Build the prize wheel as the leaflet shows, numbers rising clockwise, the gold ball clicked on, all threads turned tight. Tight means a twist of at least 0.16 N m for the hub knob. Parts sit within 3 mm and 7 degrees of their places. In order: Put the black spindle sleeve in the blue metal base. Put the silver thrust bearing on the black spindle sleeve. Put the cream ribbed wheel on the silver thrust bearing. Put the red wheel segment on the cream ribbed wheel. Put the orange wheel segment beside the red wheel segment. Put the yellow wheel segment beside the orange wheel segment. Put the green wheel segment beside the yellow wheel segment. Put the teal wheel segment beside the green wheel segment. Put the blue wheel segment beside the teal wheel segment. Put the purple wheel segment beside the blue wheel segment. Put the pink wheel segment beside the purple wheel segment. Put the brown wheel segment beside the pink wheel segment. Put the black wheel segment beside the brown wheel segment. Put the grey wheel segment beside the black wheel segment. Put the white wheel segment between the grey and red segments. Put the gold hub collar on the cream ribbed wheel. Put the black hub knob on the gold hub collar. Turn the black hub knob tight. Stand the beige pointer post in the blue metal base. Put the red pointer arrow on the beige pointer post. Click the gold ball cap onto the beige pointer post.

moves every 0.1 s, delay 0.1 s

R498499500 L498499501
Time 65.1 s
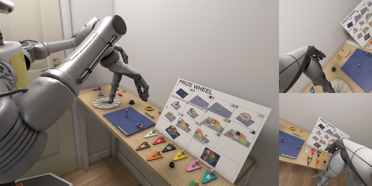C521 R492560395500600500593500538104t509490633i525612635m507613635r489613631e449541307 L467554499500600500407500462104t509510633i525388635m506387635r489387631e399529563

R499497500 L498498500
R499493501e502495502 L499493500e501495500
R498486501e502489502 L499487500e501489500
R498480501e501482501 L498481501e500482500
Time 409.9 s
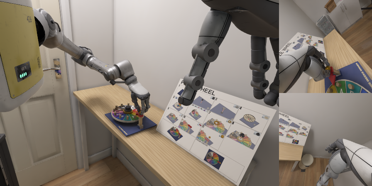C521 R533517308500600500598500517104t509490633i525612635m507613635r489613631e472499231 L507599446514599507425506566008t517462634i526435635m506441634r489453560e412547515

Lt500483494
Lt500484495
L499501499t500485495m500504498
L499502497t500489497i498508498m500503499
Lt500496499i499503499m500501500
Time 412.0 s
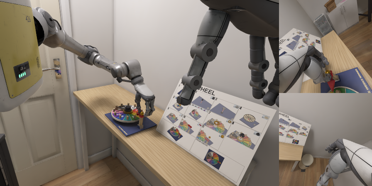C521 R532517308500600500598500517104t509490633i525612635m507613635r489613631e472499231 L510600443500600501425499566031t514475635i525428636m507429635r489457571e423545513

L500500499t501493499
L500493498t501492499
L501487498t502491499
L501484498t502491499
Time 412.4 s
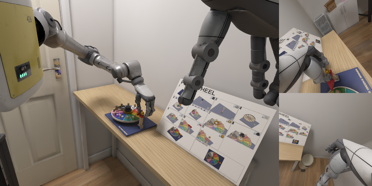C521 R532517308500600500598500517104t509490633i525612635m507613635r489613631e472499231 L510599442500600500425500566028t515473635i525428636m507429635r489457571e423545513

L500485500
L496491503t501495499
L491497507t500501500
L489504508t499503500
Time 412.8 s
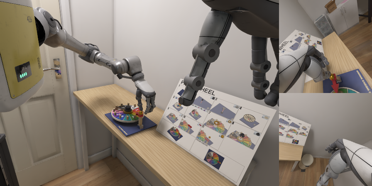C521 R533517308500600500598500517104t509490633i525612635m507613635r489613631e472499231 L510595443500600500425500566021t516466634i525428636m507429635r489457571e423542515

L490508507t499504501
L493513505
L497513502t500499500i500504499m500502500
L499509500t501494500i500507500m500505500
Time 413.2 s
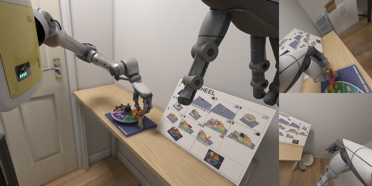C521 R532517308500600500598500517104t509490633i525612635m507613635r489613631e472499231 L507599445500600500425500566024t515470635i525429636m507429635r489457571e419543516

Li500506500m500505500
Lt501495500i500505500m500505500
L499499500t500499500i500507500m500505500
Lt500497499i500503499m500501499
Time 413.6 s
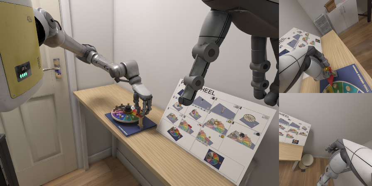C521 R533517308500600500598500517104t509490633i525612635m507613635r489613631e472499231 L507600445500600500425500566015t516465635i526435636m507434636r489457571e418543515

Lt501490497i499504498m500503498r500500499
Lt502484495i499504497m500504497r500500497
Lt501488496i499504498m500504498
Lt501490497r500500497
